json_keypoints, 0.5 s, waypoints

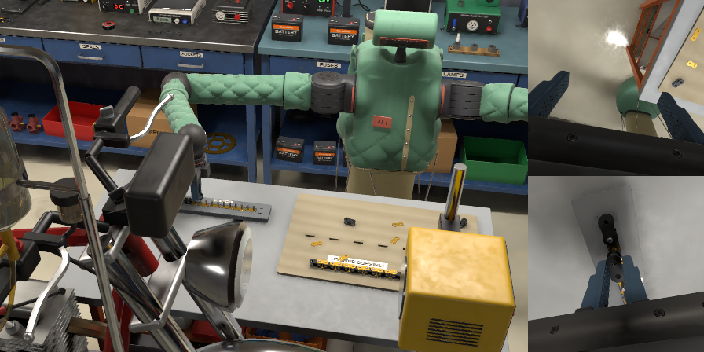R 579 -623 58, 0 0 -100, -100 7 0, 17. L 647 425 279, 0 0 -100, 0 -100 0, 110. Base. Camera 2142 -201 1342, -79 -11 -60, -12 99 -1
{"right": {"points": [578.9, -622.8, 178.1, 597.9, -623.9, 58.1, 560.5, -621.4, 58.0]}, "left": {"points": [646.9, 424.6, 399.5, 646.7, 359.6, 279.5, 646.7, 489.6, 279.5]}, "base": [0.0, 0.0, 0.000]}

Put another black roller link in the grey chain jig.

{"right": {"points": [578.0, -622.5, 174.8, 588.5, -622.9, 54.8, 568.1, -621.6, 54.7]}, "left": {"points": [647.1, 424.6, 399.4, 646.9, 359.6, 279.4, 646.9, 489.6, 279.4]}}
